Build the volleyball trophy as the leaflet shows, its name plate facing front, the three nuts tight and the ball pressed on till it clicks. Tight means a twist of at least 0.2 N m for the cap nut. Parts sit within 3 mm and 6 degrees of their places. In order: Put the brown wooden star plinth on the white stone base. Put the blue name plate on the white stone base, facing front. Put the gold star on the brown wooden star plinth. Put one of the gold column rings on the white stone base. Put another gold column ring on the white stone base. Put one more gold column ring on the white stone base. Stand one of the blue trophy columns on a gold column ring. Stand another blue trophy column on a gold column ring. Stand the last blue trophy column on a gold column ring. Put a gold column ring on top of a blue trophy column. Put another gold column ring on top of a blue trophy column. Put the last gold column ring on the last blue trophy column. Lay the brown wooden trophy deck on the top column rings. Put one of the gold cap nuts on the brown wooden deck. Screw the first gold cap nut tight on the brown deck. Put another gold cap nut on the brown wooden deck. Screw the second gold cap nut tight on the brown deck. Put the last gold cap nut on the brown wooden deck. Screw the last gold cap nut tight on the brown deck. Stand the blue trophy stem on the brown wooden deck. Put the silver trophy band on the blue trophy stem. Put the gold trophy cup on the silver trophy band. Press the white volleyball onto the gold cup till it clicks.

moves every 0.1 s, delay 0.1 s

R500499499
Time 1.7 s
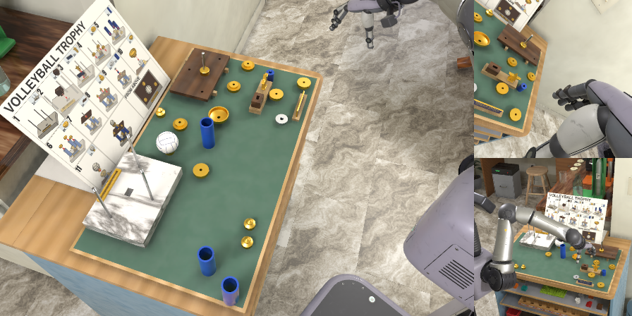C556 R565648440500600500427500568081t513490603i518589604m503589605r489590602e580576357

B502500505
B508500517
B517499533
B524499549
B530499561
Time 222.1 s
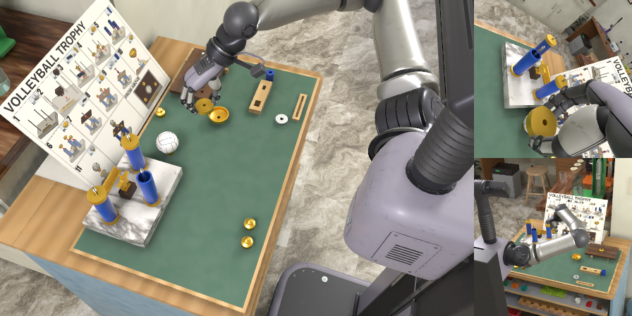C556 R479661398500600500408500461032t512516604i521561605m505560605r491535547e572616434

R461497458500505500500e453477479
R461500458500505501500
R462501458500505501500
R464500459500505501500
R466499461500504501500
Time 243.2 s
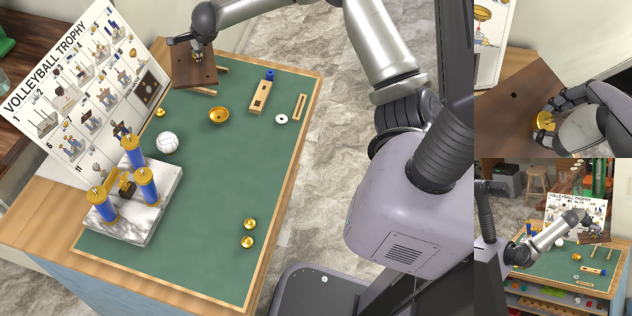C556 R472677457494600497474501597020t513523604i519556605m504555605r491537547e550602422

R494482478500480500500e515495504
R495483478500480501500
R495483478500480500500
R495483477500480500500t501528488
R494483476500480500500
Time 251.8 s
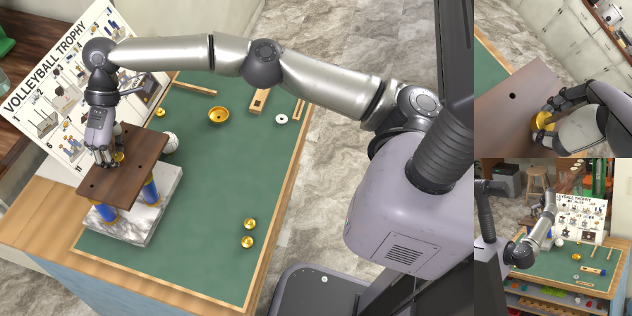C556 R437666369507600499471501404020t513523604i520555605m505555605r491537547e512626392

hold
R501500498
hold
hold
hold
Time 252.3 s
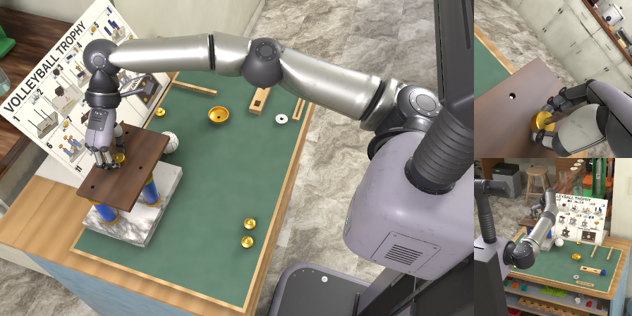C556 R438667369507600499471501404020t513523604i520555605m505555605r491537547e512626392

hold
R501499499
hold
R501501500
R501501499
R501502500
R501502499
R501503500
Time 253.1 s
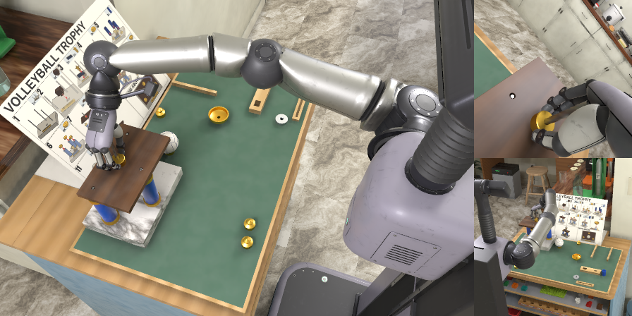C556 R437668369507600499471501404020t513523604i520555605m505555605r491537547e512626392

R501503499
R501503499
R502503499
R502503499
R501503499
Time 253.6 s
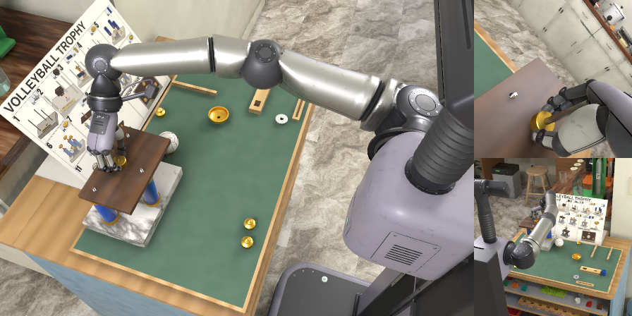C556 R438670369507600499471501404020t513523604i520555605m505555605r491537547e512627393

R501503499
R501502499
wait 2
R501501499t502515495i498491497m500493497
Rt501500500i500500501m500499500
Rt500499500i500502500m500502500
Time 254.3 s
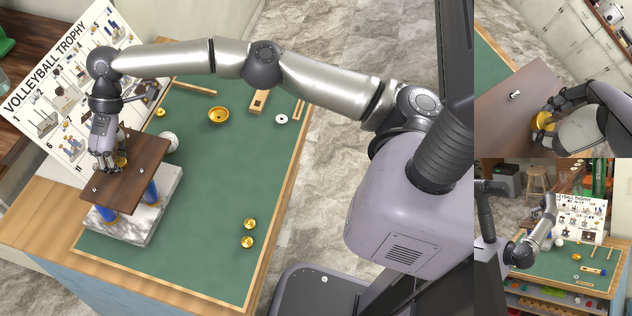C556 R438671369507600498471501404021t513521604i520556605m505555605r491537547e512628393

Rt500498500i500503500m500503500
Rt500497500i500503500m500504500
Rt500492500i500508500m500508500r500499502
Rt500491500i500508500m500512500r500499504
Rt500494500m501512501r500499504
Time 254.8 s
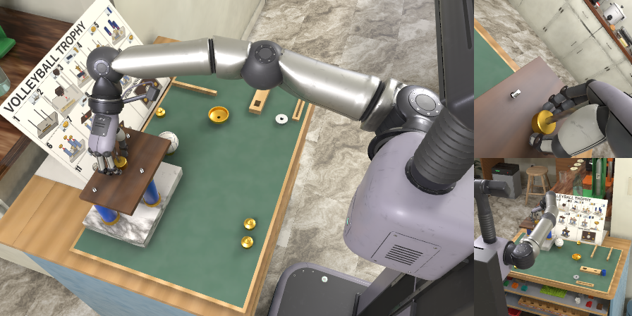C556 R438671369507600498471501404036t513514604i520564605m505562604r491536549e512628393

Rm501510501r500499505
Rr500499504
Rr500499504
hold
Rm500502501
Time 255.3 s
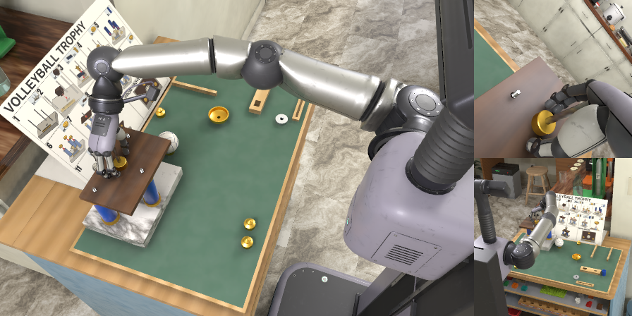C556 R438671369507600498471500404044t513511604i520567605m505570605r491534556e512628393

Rm500501501
hold
Rm500500501
Rm500500501
Rm500499501
hold
Rm500499500
R501499499m500499500
R501496500500501500500m500498500
R501490500500502501500
R501482500500503502500
R501475499501503502500e506488508
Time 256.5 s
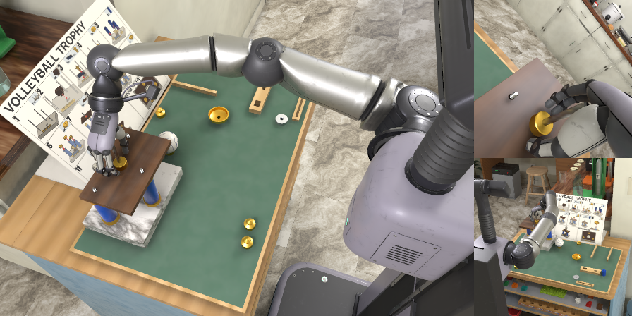C556 R438669369506600498469500405043t513511604i520567605m505567606r491534556e513626395

R501468498501504503500
R502462498501506503500
R503455498501507504500
R512457495501508504500
R526468489501508503500
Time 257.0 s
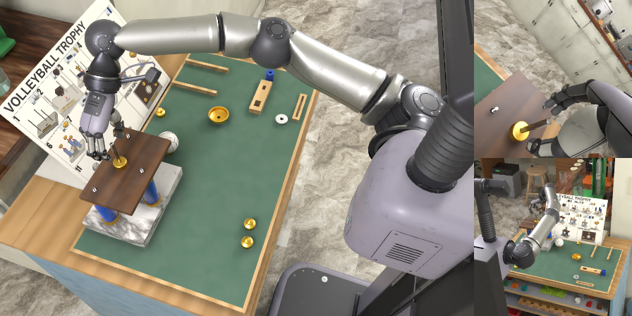C556 R438652369501600499461500408042t513511604i520567605m505566606r491534556e517616400

R541484483501508501500
R549495479500507500500
R552501477499506500500e538485530
R552503476499506500500
R550508477500505500500
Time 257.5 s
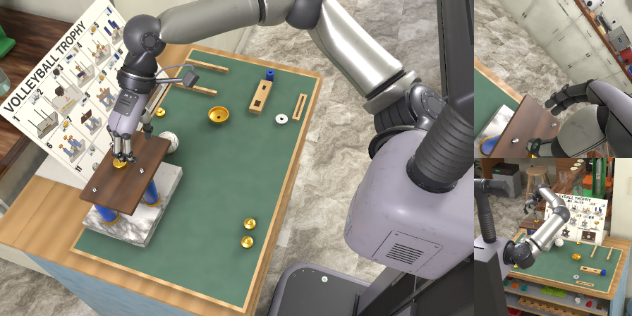C556 R458649361500600500451500413042t513511604i520567605m505566606r491534556e534607414

R547516479500505499500
R544526481500504499500
R541533483500504499500e519498512
R539536483500504500500
R539538483500504500500
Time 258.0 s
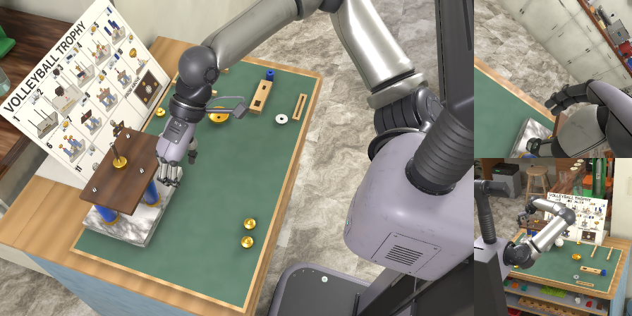C556 R477660353500600500444500417042t513511604i520567605m505566606r491534556e544604419

R539537483500504500500
R540537483500504499500
R539536483500504500500e502481488
R539537482500504500500
R536535484500503500500e492471470
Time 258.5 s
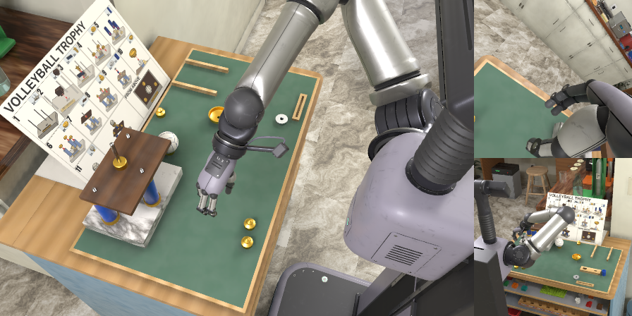C556 R494676346499600500439499421042t513511604i520567605m505566606r491534556e546596416

R533533486500502499500e487494486
R527530488500502499500
R518530492
R508530495499502500500
R503529497
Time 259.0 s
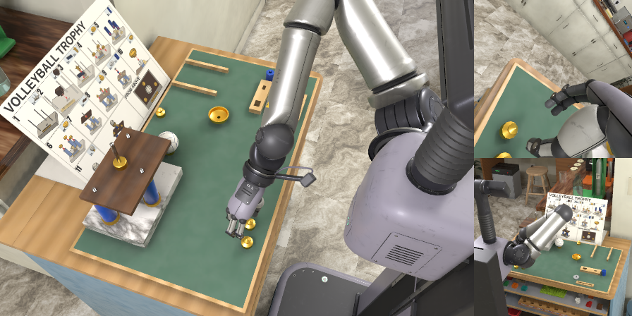C556 R504690341500600500437500422042t513511604i520567605m505566606r491534556e540604417

R500526498
R500520499
R500514500
R500508500
hold
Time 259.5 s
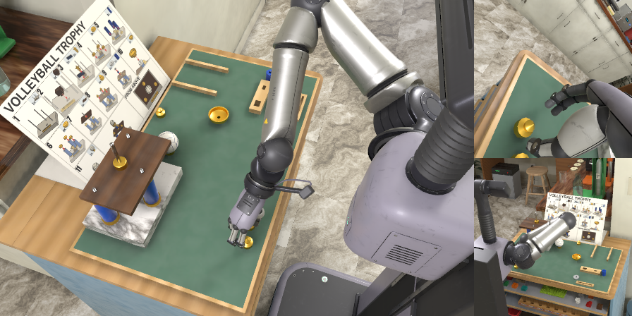C556 R505699341500600499437500423042t513511604i520567605m505566606r491534556e536614419

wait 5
R500500499
hold
hold
hold
Rt500497501i499505501m499493497
Rt500489501i496513501m499478485
Rt500482500i495519500m499472468
Rt500482498i495517497m500479464
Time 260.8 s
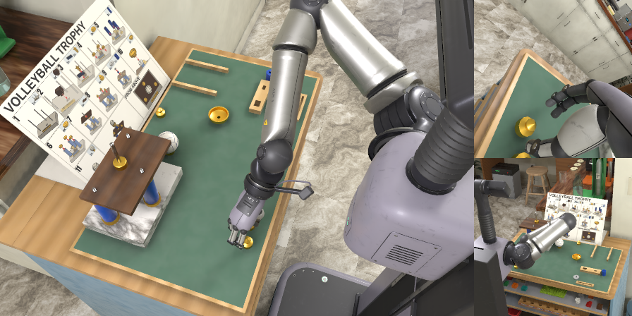C556 R504699341500600499437500423046t513505605i518576606m505551597r491534556e536614420

Ri496510498m501491473
Rm501498490
Rm501500495
Ri499500500
hold
hold
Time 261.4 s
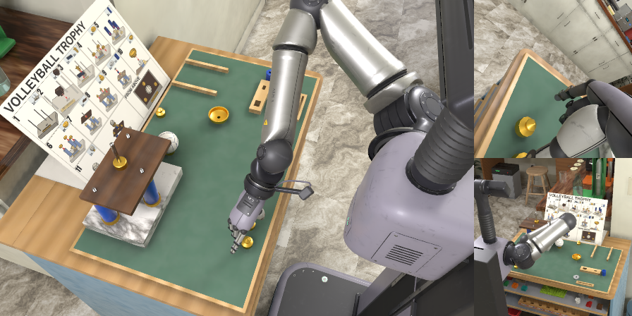C556 R504699341500600499437500423060t513490603i513589604m506537563r491534556e536614420

hold
R500501499t500512502i500494502
R499503499t500517501i500488501
R499506499t500515501
R499508498t500511500i500489500
R499511498t500506500i500488500
R499513498t500507500i500489500
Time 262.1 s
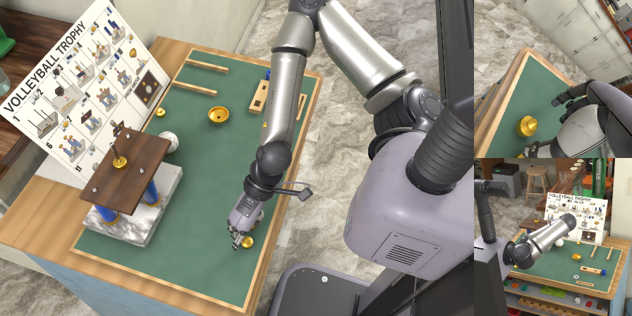C556 R504702341500600499437500423035t513508605i513575605m506537562r491534556e535617420

R500515499t500506500i500497500
R500514499t501517498i501490499m500500498r500500498
R500512499t500499500i500499500m499500500r500499500
R500510499t501509498i501486498m500500499r500500499
R500508499t499494500i499502500m500500501r500500501
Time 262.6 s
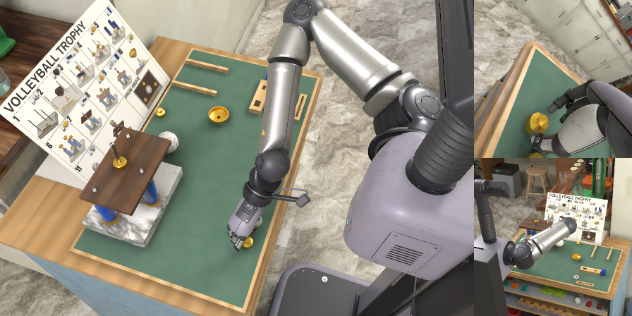C556 R504707341500600499437500423017t513520604i513562605m505537561r491534555e533623420

R500505499
Rt499494501i499507501
hold
Ri500501500
hold
hold
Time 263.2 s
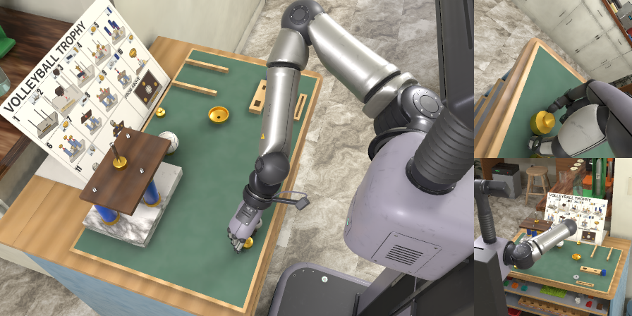C556 R504709341500600499437500423024t512514605i512565605m505537562r491534555e533625420

hold
Rt500506500i500495500
hold
Ri500495500
Rt500505500i500495500
Rt500504500i500495500
Rt500505500i500495500
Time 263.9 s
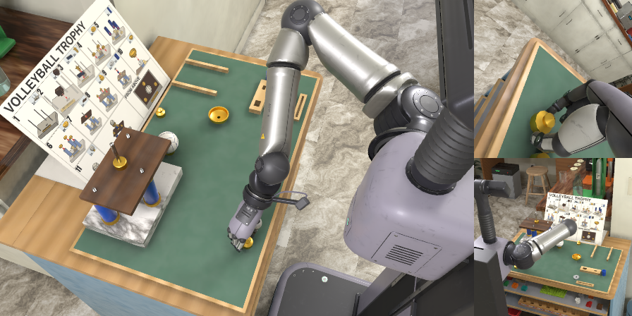C556 R504709341500600499437500423014t512520605i513558605m505537562r491534555e533625420

Rt500505500i500495500
Rt501504499i501496499
Rt501509497i501491497m500500498r500500498
Rt501514496i502486496m500500497
Rt501514496i502487496r500500497
Rt501514496i502486496m500500497
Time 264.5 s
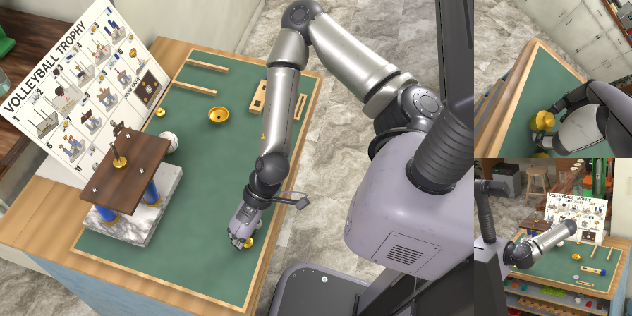C556 R504709341500600499437500423011t513523604i512555605m505537561r491534554e533625420

Rm500500497r500500498
Rr500500498
Rm500500497r500500498
hold
Rm500500498r500500498
Rm500500498r500501498
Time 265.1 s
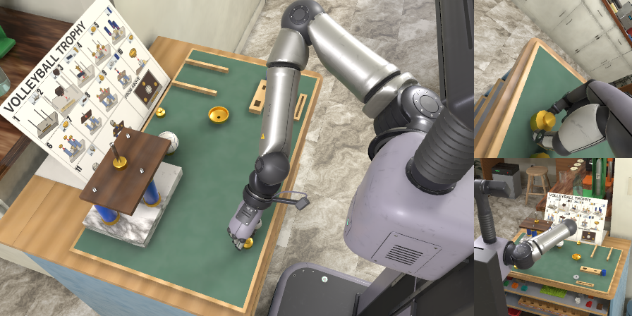C556 R504709341500600499437500423010t513523604i512555605m506537555r491534550e533625420

hold
hold
Rm500501499r500501498
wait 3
R500497499
R500493499
R500486499
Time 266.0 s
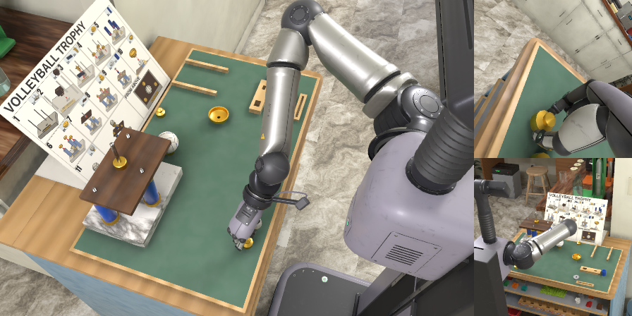C556 R504709341500600499437500423011t513523604i512555605m506538553r491536547e533624420

R501480499
R499473499
R497467498500501500500
R488463499500503500500e508458488
R479462500500506500500
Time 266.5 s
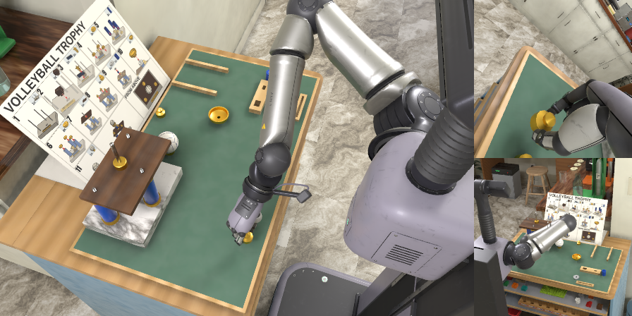C556 R503700341500600499436500423011t513523604i512555605m506538553r491536547e535616419

R469464501500509500500
R463467501500511500500
R459468500500512500500
R458468500501512500500
R458469500501512500500
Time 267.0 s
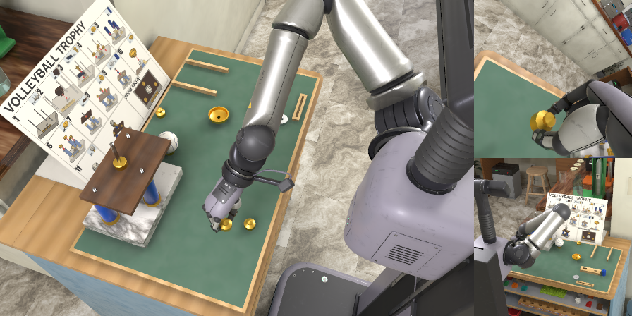C556 R489684341500600499426500433011t513523604i512555605m506538553r491536547e537596409

R458469500500512501500
R456469501500513501500e495497489
R454469501500513501500
R454471502500512500500
R453473503500512500500
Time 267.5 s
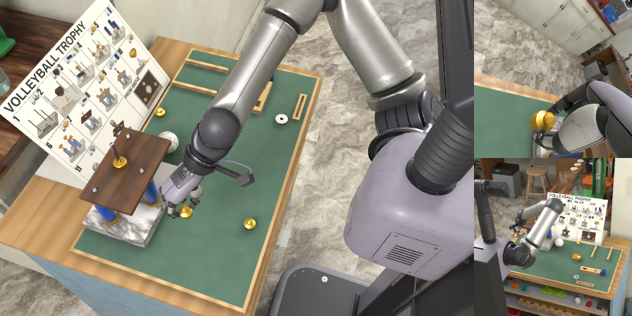C556 R469670342500600500414500448011t513523604i512555605m506538553r491536547e535594403

R453479506500511500500
R452484510500510500500
R451490513500509501500
R450493515500509501500e478520490
R452496516500508501500
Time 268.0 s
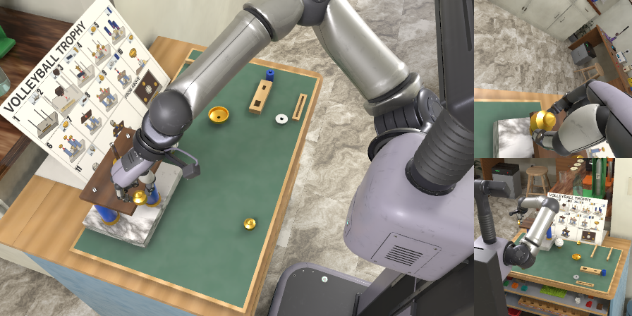C556 R451663346500600500408500461011t513523604i512555605m506538553r491536547e528597399

R454497516500507500500
R459499515500506501500
R465502512500506501500
R476508508
R486513505
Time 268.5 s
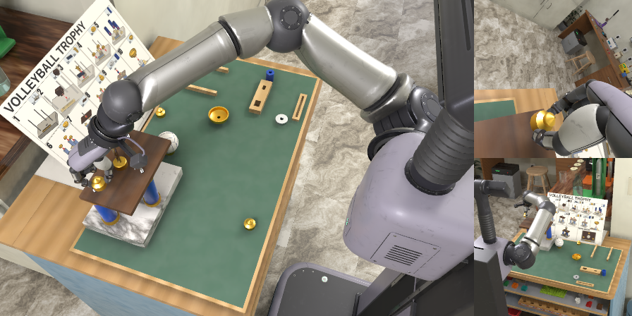C556 R430663353500600499404500472011t513523604i512555605m506538553r491536547e518608392

R493513502
R497510501
R499505500
hold
hold
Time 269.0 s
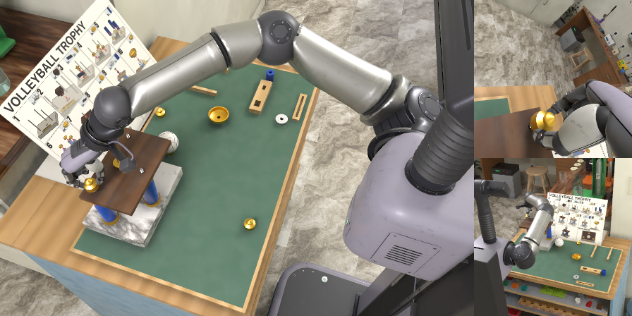C556 R427667354500600499404500473011t513523604i512555605m506538553r491536547e516611391

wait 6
R502499499
hold
R502500499
R501501499
hold
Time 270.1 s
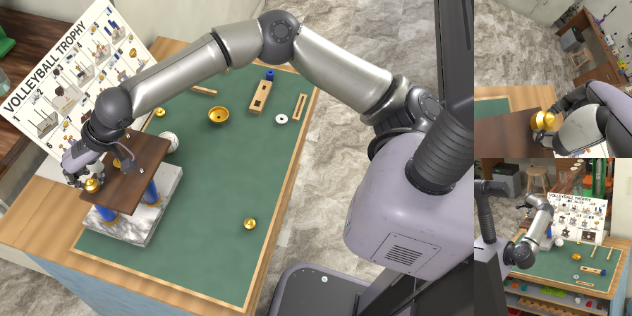C556 R427667354500600499404499473011t513523604i512555605m506538553r491536547e516611392

R501502499
hold
R501501499
R501501499
R501501499t500513496
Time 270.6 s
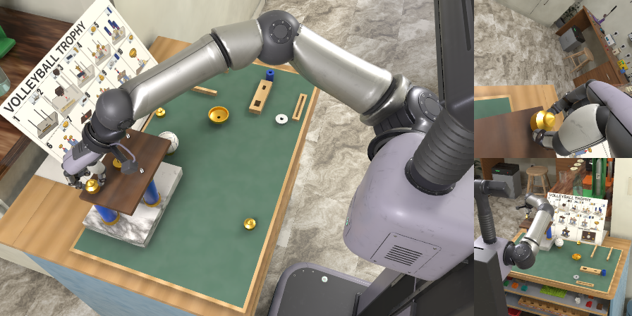C556 R427668354500600499404500473011t513523604i512555605m506538553r491536547e516611392

R501502499
R501502500
hold
R501501500
hold
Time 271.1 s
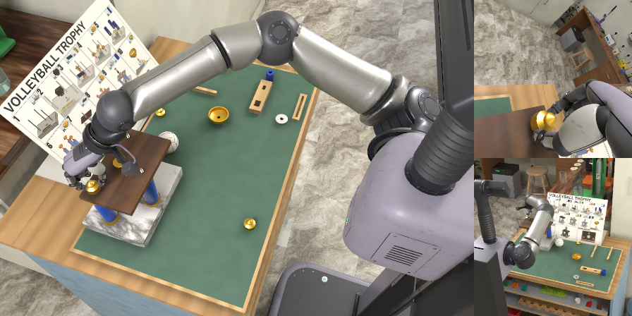C556 R427669354500600499404499473011t512523604i512555605m506538553r491536547e516611392

R501501499
R501501499
R501501499
R501501499
R501499499
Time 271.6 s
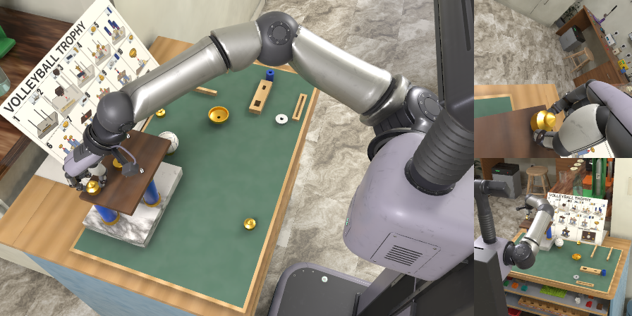C556 R427670354500600499404499473011t512523604i512555605m506538553r491536547e516611392

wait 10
Ri502488497
Rt501503499i501497499m500500501r500500501
Rt500495500i500505500m500500502r500499502
Rt497496500i502504500m500500503
Rt492498500i507502500r500499502
Rt488503500i512497500m500500502r500500502
Rt487507500i513493500
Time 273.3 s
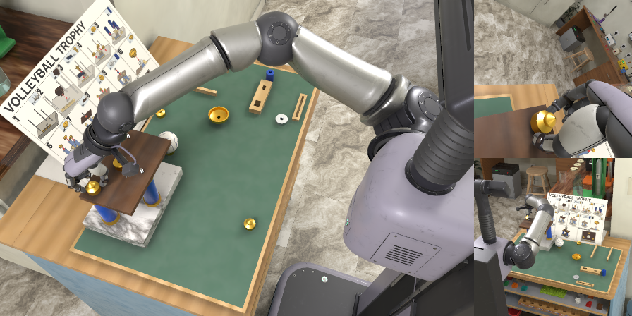C556 R427670354500600499404499473016t509520604i515559605m506538556r491535549e516611391

Rt492508500i507492500m500500501
Rt500510500i500491499m500500501r500500501
Rt508512499i494488497
R501499500t511512498i493487496m500500501
Rt511507500i494490497
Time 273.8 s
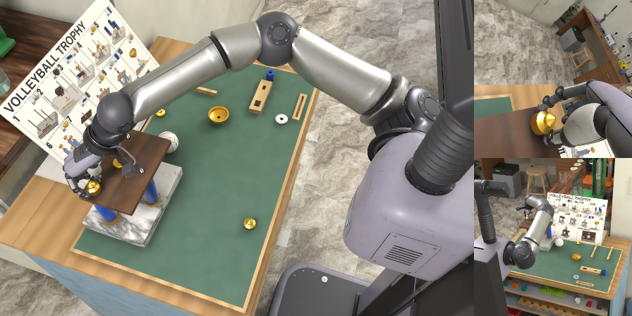C556 R427670354500600499404500473002t499530604i525551605m506538557r491535551e516611391

Rt511506499r500500501
Rt511506499i493490496
Rt511507498m500500501
Rt511508497i493489495
Rt511510496i494489495
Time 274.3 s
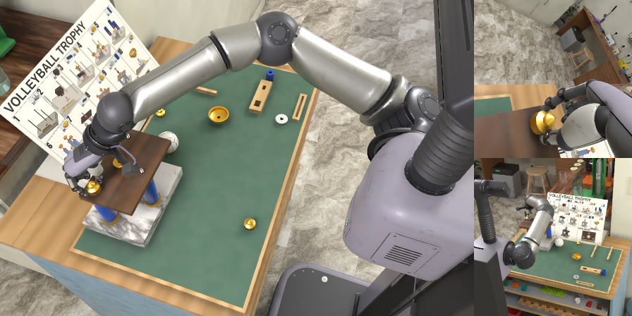C556 R427670354500600499404499473007t504526605i521554606m506538558r491535552e516611392

Rt510511496i494488496
Rt509512496
hold
Rt502499500i499501500
Rt501496500i499504500
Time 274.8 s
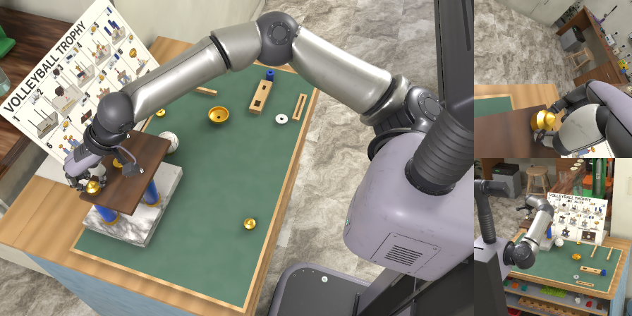C556 R427670354500600499404500473011t513523604i513556606m506538559r491535552e516611392

Rt500496499
Rt495498499i504502499
Rt488501500i510498500
Rt485505500i514495500
Rt488508500i511493500
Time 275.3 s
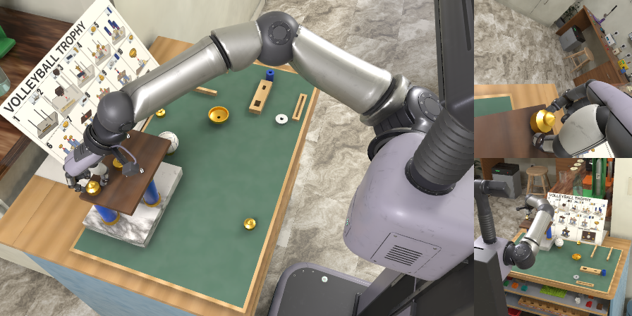C556 R427670354500600499404499473016t508520604i517559605m506538559r491535552e516611392

Rt497509500i504491499
Rt505512500i496489498
Rt510513498i493487496
Rt511507500i494489497
Rt510506499i494490497
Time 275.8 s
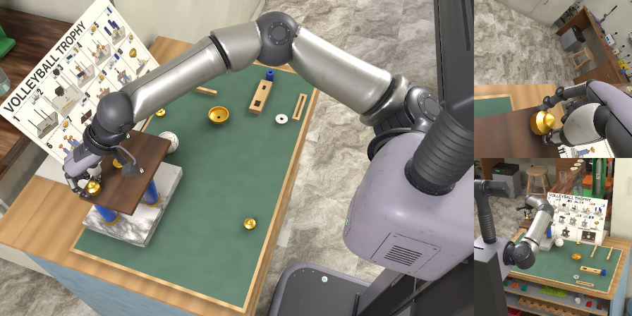C556 R427670354500600499404499473002t499530604i525552606m506538559r491535552e516611392

Rt511506499i494490496
Rt510507498i493489496
Rt511508497i494489495
Rt511509497i494489496
Rt511510496i494488495
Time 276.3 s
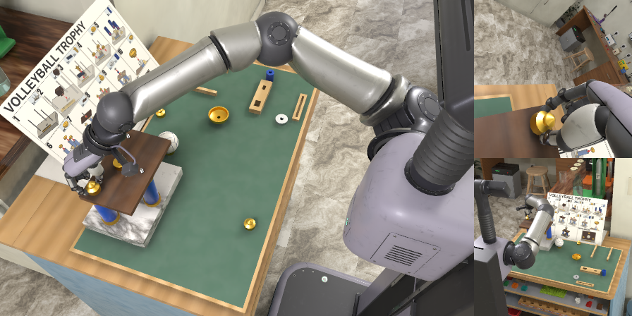C556 R427670354500600499404499473007t504526604i520554606m506538559r491535552e516611392

Rt510511496
Rt509512496i498487496
Rt503499500i499500500
Rt502496500i500503500
Rt501495500i500504500
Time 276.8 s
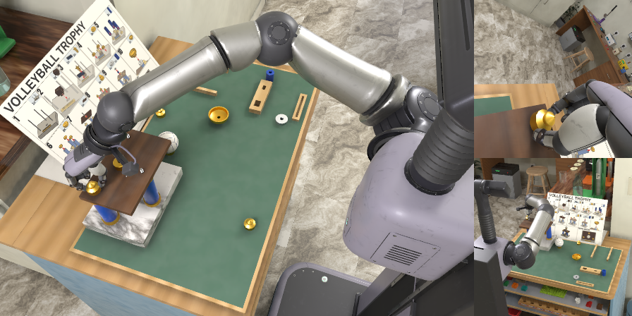C556 R427670355500600499404499473011t512524604i512556605m506538559r491535552e516611392

Rt497496500i502503500
Rt491499500i508500500
Rt486504500i513496500
Rt486507500i513493500
Rt493509499i507492499
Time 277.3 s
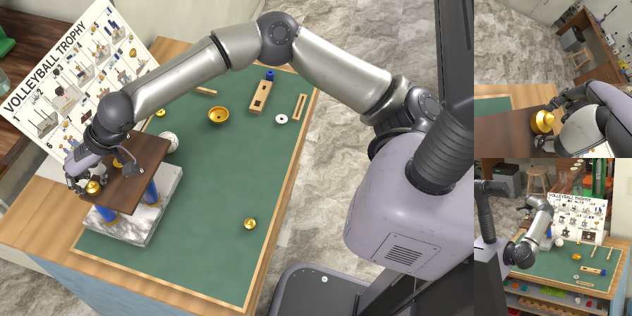C556 R427670354500600499404500473014t502521605i523558606m506538559r491535552e516611392

Rt502511499i499490498
Rt509513499i493487497
Rt510511499i492486496
Rt510506500i493489497
Rt510506499
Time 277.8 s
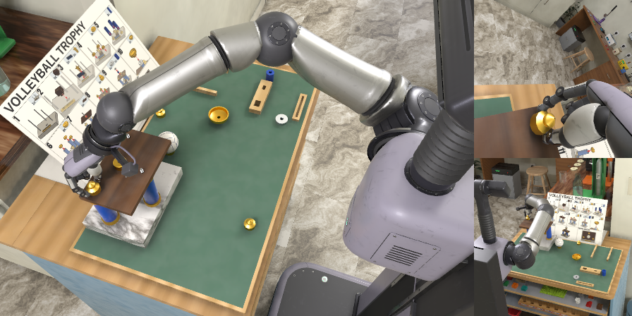C556 R427670354500600499404499473002t500530604i525552606m506538559r491535552e516611392

Rt511506499i494489496
Rt511507497i493489495
Rt511508497
Rt511510496i494488495
Rt511511496i496487496
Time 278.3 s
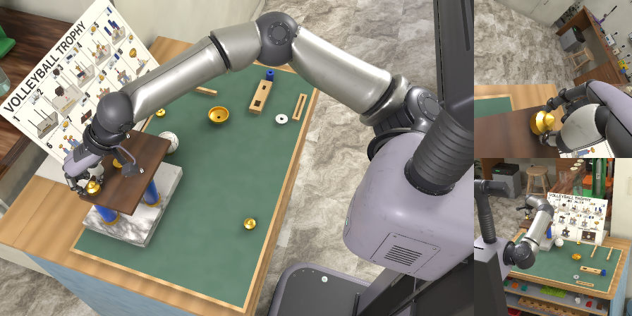C556 R427670354500600499404499473008t506526604i518555606m506538559r491535552e516611392

R502499499
Rt508512496
Rt503497500i499502500
Rt502494500i499504500
Rt500494500
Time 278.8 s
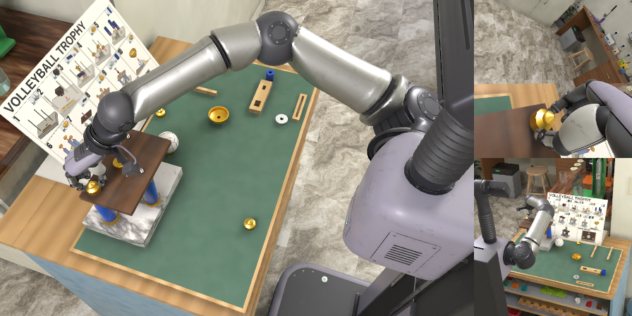C556 R427670355500600499404499473012t512523604i513557606m506538559r491535552e516611392

Rt494497500i505501500
Rt487502500i511497500
Rt485507500i514494500
Rt490508500i510492499
Rt498510500i502491499
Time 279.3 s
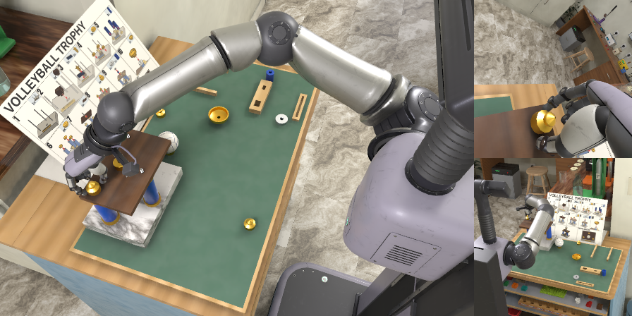C556 R427670354500600499404500473012t499522604i525556606m506538559r491535552e516611392

Rt507512499i495488497
Rt510513498i492486496
Rt511507500i493489497
Rt511506499
Ri494489496
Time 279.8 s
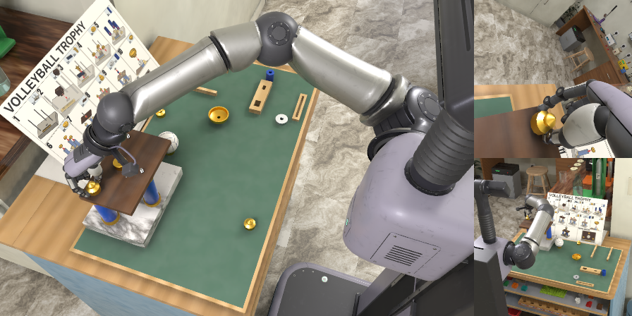C556 R427670354500600499404499473003t501529604i524553606m506538559r491535552e516611392

Rt511507497i494489495
Rt511508497i493488495
Ri494488495
Rt511510497i495487496
Rt510511496i497487496
